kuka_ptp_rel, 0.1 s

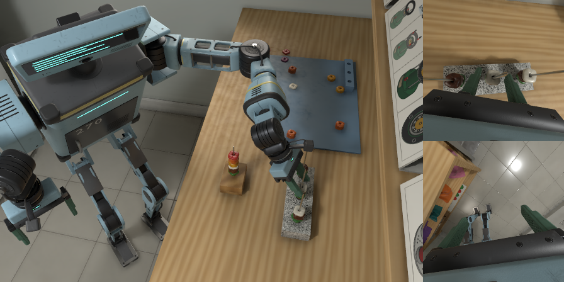R joints 4 133 39 112 128 -81 43, 432 -291 243, 0 0 -100, 0 -100 0, 110. L joints 121 44 -94 86 -121 75 71, 686 329 100, 52 23 -82, 41 -91 0, 48. Torso joints 380. Base. Camera 1048 -246 1055, -53 38 -76, 62 78 -4

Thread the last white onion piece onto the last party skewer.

L: PTP_REL {A1 0.06, A2 0.18, A3 0.03, A4 0.52, A5 -0.03, A6 0.23, A7 0.25}
